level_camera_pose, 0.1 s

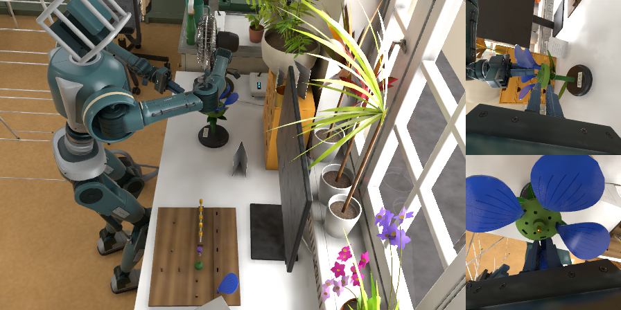R -31 1157 1447, -22 97 -13, 53 0 -85, 13. L -158 1165 1511, 84 24 -48, -21 97 12, 11. Base. Camera 2111, 4 71 70, 100 -6 0
R492789612478597487553500415013 L461791628584524452479597512011 B500500500

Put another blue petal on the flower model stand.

R492790612478597487553500415009
